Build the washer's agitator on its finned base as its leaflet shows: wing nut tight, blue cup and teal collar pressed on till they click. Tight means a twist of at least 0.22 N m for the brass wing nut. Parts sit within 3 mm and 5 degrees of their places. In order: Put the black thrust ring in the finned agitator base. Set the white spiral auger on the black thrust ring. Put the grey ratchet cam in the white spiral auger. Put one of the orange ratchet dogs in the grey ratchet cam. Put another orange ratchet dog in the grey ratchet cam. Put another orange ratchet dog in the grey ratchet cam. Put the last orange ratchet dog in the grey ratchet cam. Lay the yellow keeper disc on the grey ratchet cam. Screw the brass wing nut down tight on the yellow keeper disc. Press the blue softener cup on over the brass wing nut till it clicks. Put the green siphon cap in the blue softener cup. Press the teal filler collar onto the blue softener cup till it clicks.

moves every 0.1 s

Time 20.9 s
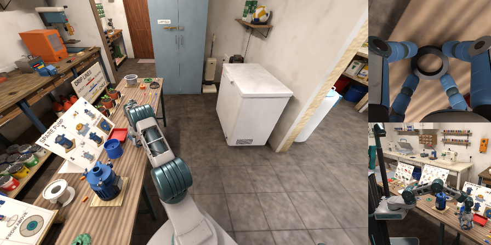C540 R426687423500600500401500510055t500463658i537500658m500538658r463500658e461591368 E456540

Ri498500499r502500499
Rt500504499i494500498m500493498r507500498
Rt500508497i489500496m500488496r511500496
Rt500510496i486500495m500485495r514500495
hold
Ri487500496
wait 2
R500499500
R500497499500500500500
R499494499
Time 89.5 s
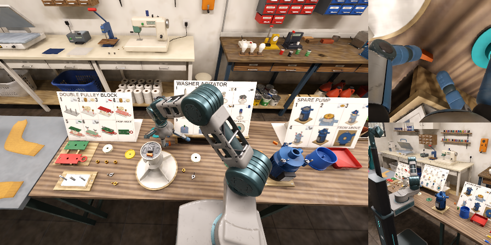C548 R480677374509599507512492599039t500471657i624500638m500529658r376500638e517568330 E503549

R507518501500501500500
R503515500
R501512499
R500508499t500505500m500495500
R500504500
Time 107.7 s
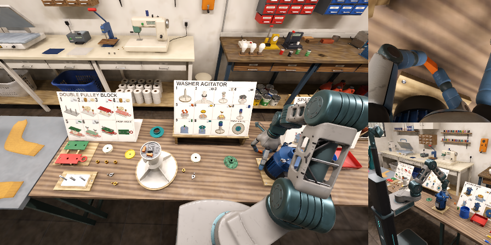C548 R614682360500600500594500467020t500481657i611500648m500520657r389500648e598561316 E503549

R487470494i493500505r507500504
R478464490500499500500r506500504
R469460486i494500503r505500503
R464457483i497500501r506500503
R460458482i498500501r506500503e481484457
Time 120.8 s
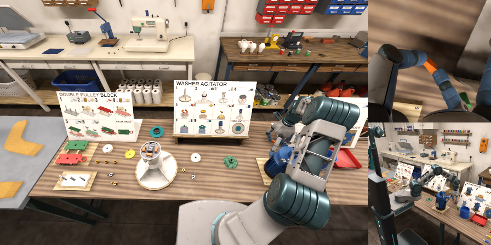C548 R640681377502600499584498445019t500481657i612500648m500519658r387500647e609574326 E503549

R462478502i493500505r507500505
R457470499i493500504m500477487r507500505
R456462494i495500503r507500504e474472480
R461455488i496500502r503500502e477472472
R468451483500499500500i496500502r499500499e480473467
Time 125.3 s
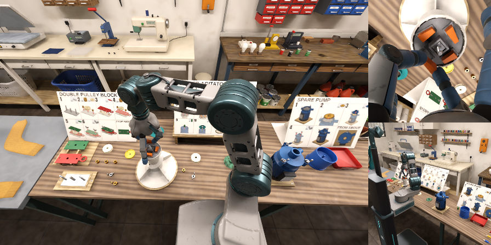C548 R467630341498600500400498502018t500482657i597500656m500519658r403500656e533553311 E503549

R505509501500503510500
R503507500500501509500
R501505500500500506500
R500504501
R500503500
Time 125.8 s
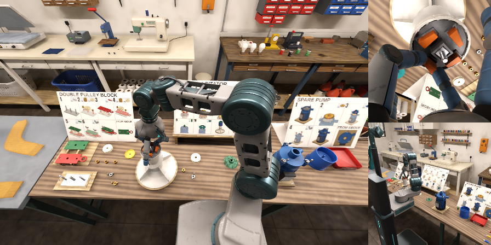C548 R468633341486599501401486504018t500482657i597500656m500519658r403500656e539552310 E503549

R500503500
R502502500
R504502500
R504502500500500499500
R504501500500500497500
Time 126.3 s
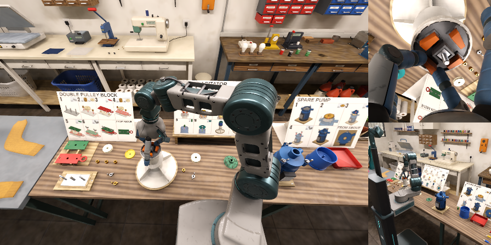C548 R469634341486599501401486505018t500481657i597500656m500518658r403500656e540552310 E503549

R502501500500500496500
R502501500500500495500t500512494m500476486
R502501500499500494500
R501502500499500493500
R500502500500500493500
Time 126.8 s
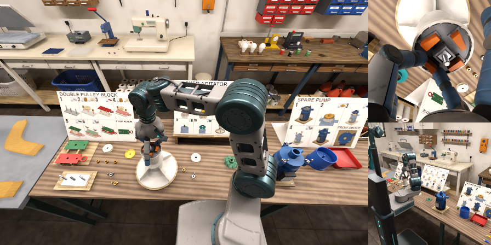C548 R469634341495600500400495504018t500482657i597500656m500519658r403500656e536553311 E503549

R499501500500500494500
R498501500500499496500
R498501500500497499500
R499500500
hold
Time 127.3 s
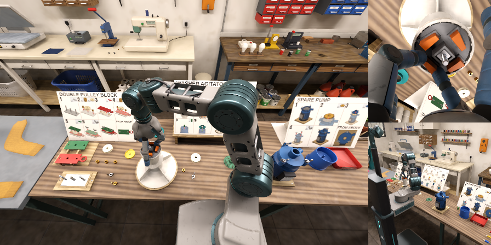C548 R468635341500600500400500502018t500481657i597500656m500518657r403500656e532553312 E503549

hold
Rt500511495m500481490
Rt500504499m500493497
Rt500499500m500501500
Rt500497500m500503500
Rt500495500m500505500
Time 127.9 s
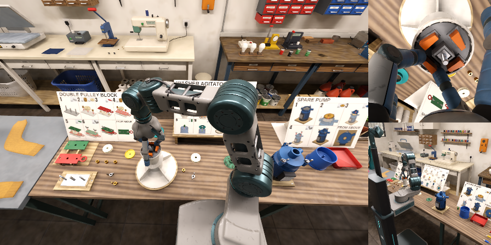C548 R468635341500600500400500502022t500479657i597500656m500520658r403500656e532553312 E503549

Rt500489500i512500494m500511500r488500494
Rt500491500i518500489r485500492
Rt500492500i518500489r482500489
Rt500494501i514500490m500507501r484500489
Rt500494501i510500492m500507501r488500491
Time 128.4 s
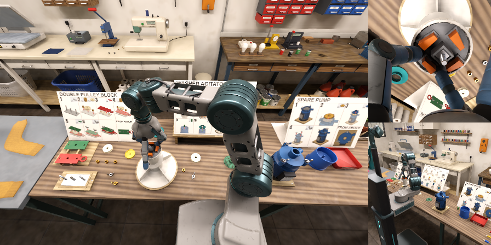C548 R468634341500600500400500502036t500472656i616500645m500526656r385500645e532553312 E503549

Ri508500494m500508502r492500493
Rt500494502m500508502r496500496
Rm500506502
Rt500501500i499500501m500499500r500500501
R501502501500500499500t500505498i496500503m500491497r504500504
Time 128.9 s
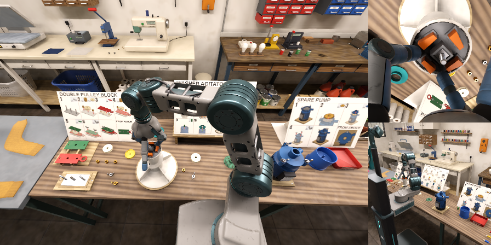C548 R468634341500600500400500502040t500470657i623500639m500529656r377500639e532553312 E503549

Rt500508497i493500506m500486495r507500506
Ri493500506m500489496
R500499500t500495503i504500496m500508504r496500496
R500489501m500513505
R499478501t500493503m500514505
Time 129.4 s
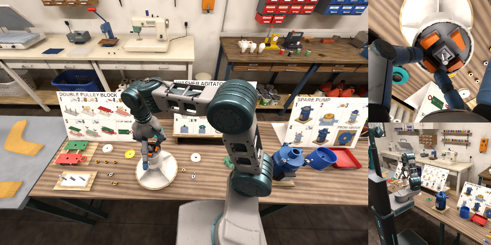C548 R468633341501600500400501502035t500472657i621500641m500526656r379500640e532553312 E503549

R499470501m500506502
R500469501t500499500i501500499m500501500
R500479501
R500492500
hold
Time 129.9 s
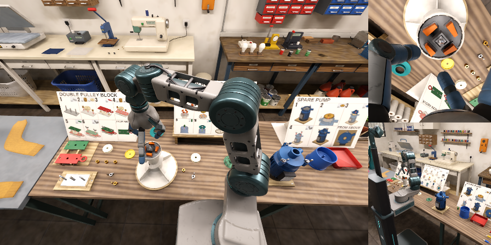C548 R468621342500600500400500502043t500469658i624500638m500531658r376500638e533552311 E503549

hold
Rt500498501i499500501m500502501r501500501
Rt500484504i493500506m500516504r507500506
Rt500465505i482500513m500533505r518500513
Rt500452501i474500517m500552501r526500517
Rt500455496i476500514m500549496r524500514
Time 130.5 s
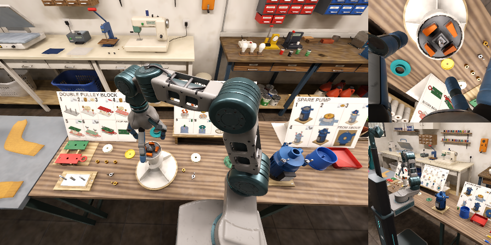C548 R468621342500600500400500502105t500436663i609500649m500560663r391500649e532552311 E503549

hold
Rt500486496
hold
hold
R484502506500499500500t500511500i488500501m500489500r512500501
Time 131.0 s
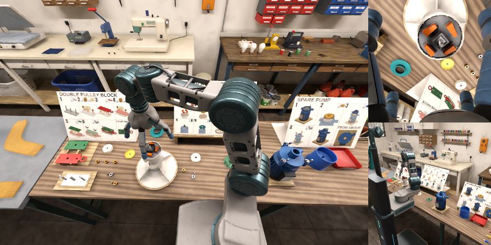C548 R468622342500600500400500502161t500407657i594500657m500593657r406500657e532552311 E503549

R467506511500497500500t500512500i487500500m500488500r513500500
R454514516500496500500t500511500i488500500m500489500r512500500e457521517
R451522517500496500500t500511499i490500499m500490499r510500499e453523517
R455531517501496501500t500511500i489500500m500489500r511500500e455525515
R458540515501495501500t500511500i488500500m500489500r512500500
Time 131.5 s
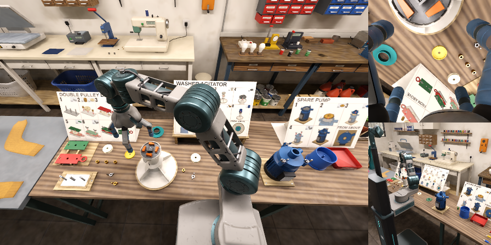C548 R446631349501600500400501495131t500426657i576500657m500576658r424500657e511562319 E503549

R465547513501495501500t500512500i488500500m500488500r512500500
R471550511501496501500t500512500i488500500m500489500r512500500
R474551509501496501500t500512500i488500500m500489500r512500500
R475550508500496501500t500512500i488500500m500488500r512500500
R479544507500496501500t500512500i488500500m500488500r512500500
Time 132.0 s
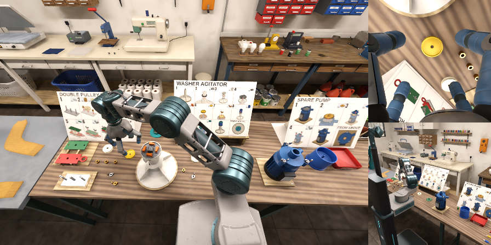C548 R430656355501600499401501487096t500444658i559500658m500559658r441500658e493577325 E503549

R484537505501497501500t500512500i488500500m500488500r512500500
R491528503t500512500i488500500m500488500r512500500
R497520502t500512500i488500500m500488500r512500500
R500511501t500511500i488500500m500487500r512500500
Rt500505500i489500500m500488500r511500500
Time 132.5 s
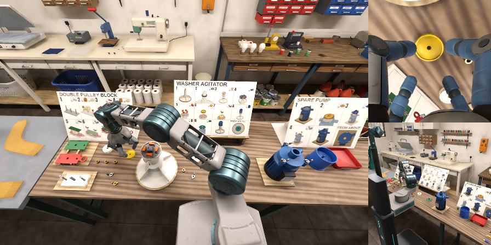C548 R425670356501600500401501484060t500463658i541500658m500541658r459500658e487584326 E503549

R500500499t500503500i494500500m500494500r506500500
Rt500502499i498500499m500498499r502500499
R500502500t500506499i494500498m500494498r506500498
R501511500t500501500i498500500m500498500r502500500
R502521500
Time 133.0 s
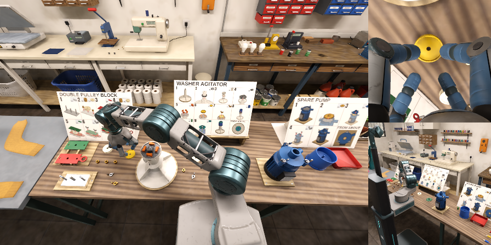C548 R425672356500600500401500484045t500469657i532500657m500532657r467500657e487585326 E503549

R502525501
R501523500e499514502
R500517500
R500511500t500505500i495500500m500495500r505500500
R500506500
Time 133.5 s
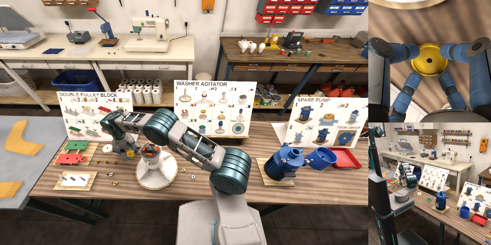C548 R426682356500600500401500484046t500468657i533500658m500533658r467500658e486590327 E503549

Rt500505500i495500500m500495500r505500500
Rt500505500i495500500m500494500r505500500
Rt500505500i495500500m500494500r505500500
Rt500500499i495500500m500494500r505500500
Rt500503499i497500499m500497499r503500499
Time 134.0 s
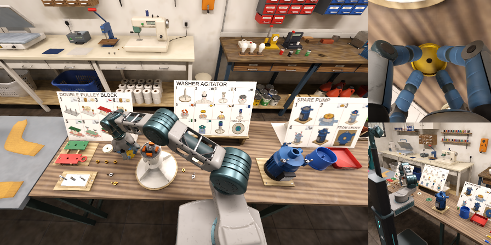C548 R426682356500600500401500484037t500471658i528500658m500527659r472500658e486590327 E503549

Rt500506498i493500497m500493497r507500497
Rt500508497i489500495m500489495r511500495
hold
R501501500
R501499500
R501496500
R500492500
R500488500
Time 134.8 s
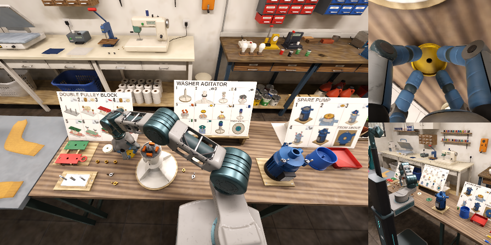C548 R426681356500600500401500484036t500472658i528500658m500527658r472500658e487589327 E503549

R500488500
R500492500
R500496500
hold
hold
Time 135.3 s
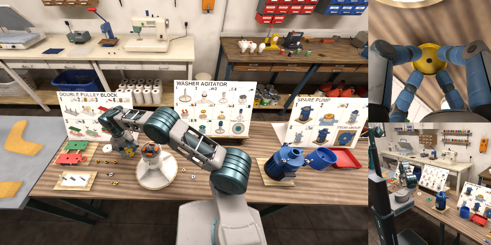C548 R426677356500600500401500484036t500472658i528500658m500527658r472500658e487587327 E503549

R501483500500499500500
R502465500500498500500
R509451496500497500500
R517447491500496500500
R526447487500496500500
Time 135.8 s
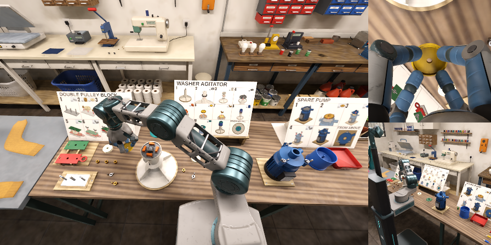C548 R430659355500600501402500480036t500472658i528500658m500527658r472500658e493577324 E503549

R531449484499496499500
R534451482499496499500
R534452481499496499500
R535453481500496499500
R536456482500496499500
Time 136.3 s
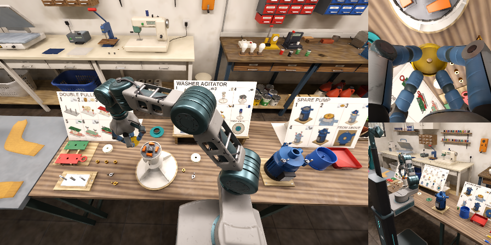C548 R447633346500600501404500473036t500472658i528500658m500527658r472500658e513560317 E503549

R537461481499496499500
R539467480499497499500
R537481481499497499500
R532495483
R521506489499499499500
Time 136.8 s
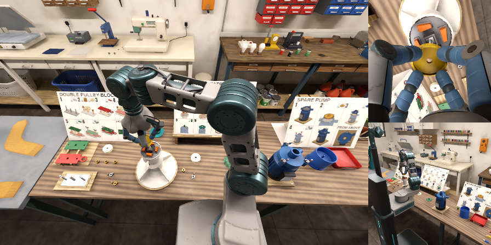C548 R465620336500600501405500468036t500472658i528500658m500527658r472500658e532551309 E503549

R510510495
R502508499
R500503500
hold
hold
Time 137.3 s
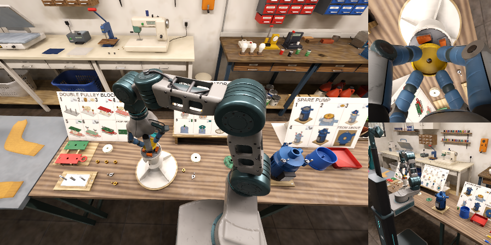C548 R468622335500600500405500467036t500472658i528500658m500527658r472500658e535551308 E503549

R499504501
R499507501
R500508500
R501506499
R501505499
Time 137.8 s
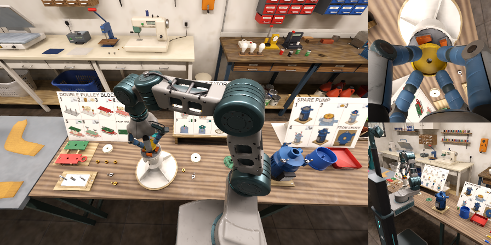C548 R468624335500600500405500468036t500472658i528500658m500527658r472500658e534551309 E503549

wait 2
R500498499
R500492499
R500492499
R501496499
hold
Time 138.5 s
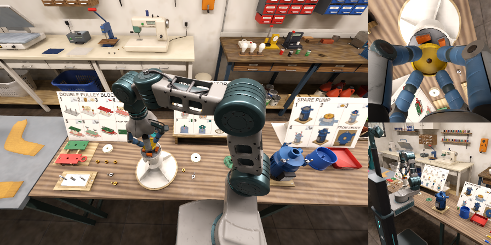C548 R468622334500600500405500467036t500472658i528500658m500527658r472500658e534551308 E503549

hold
R500503500
R500507499e501504500
R501508499
R501507499
R500504499
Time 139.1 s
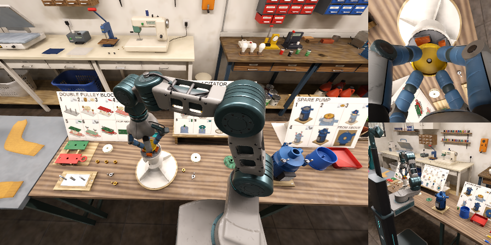C548 R468624334500600500405500467036t500472658i528500658m500527658r472500658e534552308 E503549

hold
hold
hold
R501504499
R501508499
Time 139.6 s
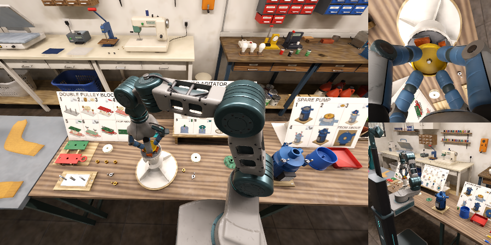C548 R468626334500600500405500467036t500472658i527500658m500527658r472500658e535552308 E503549

R501509500
R500506500i490500496m500490496r510500496
R500503499t500504498i495500497m500494497r506500497
Rt500496500i503500499m500503499r497500499
Rt500491500i509500500m500510500r491500500
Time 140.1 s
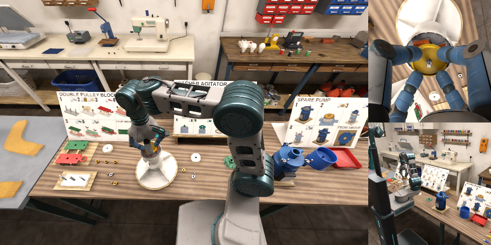C548 R468629334500600500405500467038t500471657i528500657m500528657r471500657e534552308 E503549

R500500500t500490501i511500501m500511500r490500500
Rt500494500i508500501m500508500
Rr497500500
Ri501500500
hold
hold
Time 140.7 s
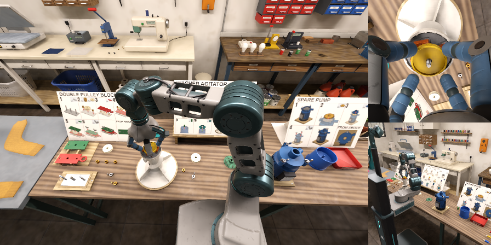C548 R468629334500600500405500467056t500463657i537500658m500538657r463500658e534552309 E503549

R491491496500498500500t500502499i496500499m500497499r504500499
R480484491500496500500t500507498i489500497m500490497r511500497
R464489486500494500500t500504499i493500498m500494498r506500498
R453500482500492500500t500511497i482500494m500483494r517500494
R449513481500490500500t500501502i500500502m500500502r500500502
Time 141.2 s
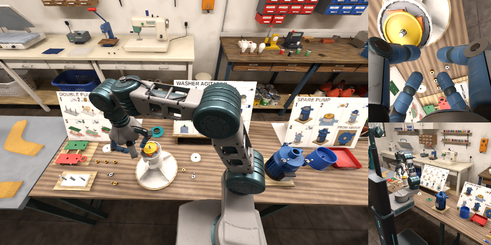C548 R451625328500600500409500458035t500471655i524500654m500526654r475500654e523554309 E503549

R452523481501490500500t500501502i501500503m500502503r499500503
R457532484501490501500t500500503i504500504m500503504r497500504
R462539486500490501500t500502500i498500500m500498500r502500500
R467545488500490501500t500512495i482500492m500482493r518500492e468523499
R470549488500491501500t500505498i493500498m500494498r506500498
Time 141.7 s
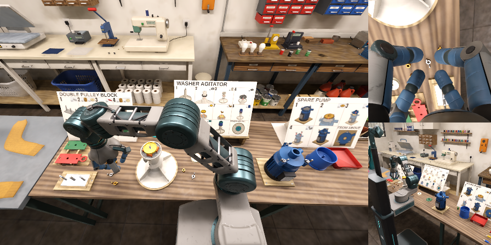C548 R431645320501600500418501442025t500477655i519500654m500520654r481500654e502564308 E503549

R471548488500491501500t500510496i487500494m500488494r513500494
R472545490500491501500t500495503i510500504m500508504r491500504
R477539492500493501500i510500504
R485533494501495501500
R493526497501497501500
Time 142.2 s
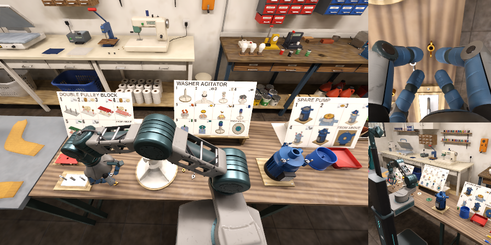C548 R419666315501600500427501432033t500474657i525500657m500526657r475500657e486576307 E503549

R498520498
R500511499
hold
hold
hold
R499511500500508500500
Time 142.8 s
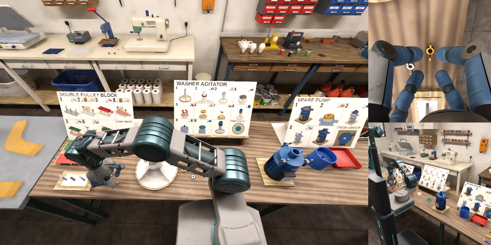C548 R419670315500600501427501432034t500473658i526500657m500526657r474500657e485578307 E503549

R498522499500516500500
R497527499500514500500
R498524500500508501500
R499518500500504501500
R501512500t500505500i495500500m500495500r504500500
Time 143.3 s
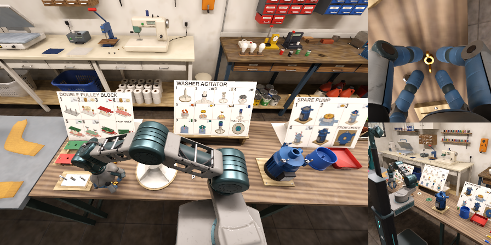C548 R418682314500600500415500447034t500473658i526500657m500526657r474500657e481583307 E503549

hold
Rt500505500i495500500m500495500r504500500
R500500500t500505500i495500500m500495500r504500500
Rt500505500i495500500m500495500r504500500
Rt500505500i495500500m500495500r504500500
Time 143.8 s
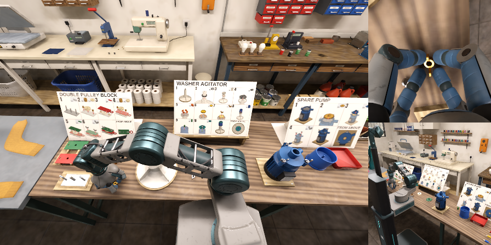C548 R418683314500600500415500447019t500481658i519500658m500519657r479500657e481584307 E503549

R500499500t500505500i495500500m500495500r504500500
Rt500505500i495500500m500495500r504500500
Rt500506500i495500500m500495500r504500500
Rt500501500i499500500m500495500r504500501
Rt500500499i500500499m500500499r504500500
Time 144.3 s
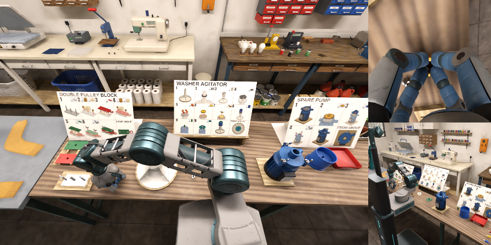C548 R418683314500600500415500447009t500486659i515500658m500514658r484500658e481584307 E503549

Rt500502499i497500499m500498499r501500500
Rt500508497i491500496m500492496r505500497
Rt500511495i486500493m500486493r511500493
Rt500513494i483500491m500483491r515500491
R501497500500499500500e503502501
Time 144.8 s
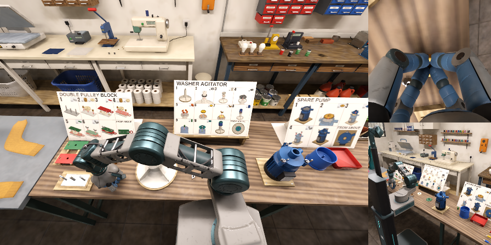C548 R418683314500600500415500447006t500488658i513500657m500513657r487500656e481584307 E503549

R505483502500494500500t500511494r512500493
R511467505500488500500
R520454509500479500500
R529448511500472500500
R533445513499469499500
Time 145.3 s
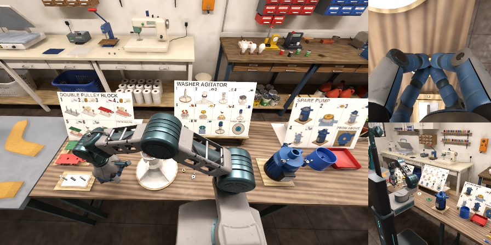C548 R426666318499600501434500425005t500488657i513500657m500513657r488500656e493574308 E503549

R533443513500468499500
R533443513500468499500
R535444513500468499500e539477501
R535446515500468499500e538482501
R536449516500468499500
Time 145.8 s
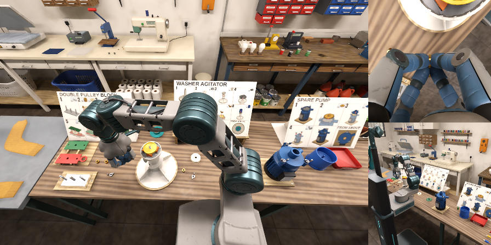C548 R443636325499600500486500401005t500488657i513500657m500512657r488500656e513560309 E503549

R539454516500468499500
R543462517500470499500
R542476517500475499500
R538491515500480499500
R525504510500488499500
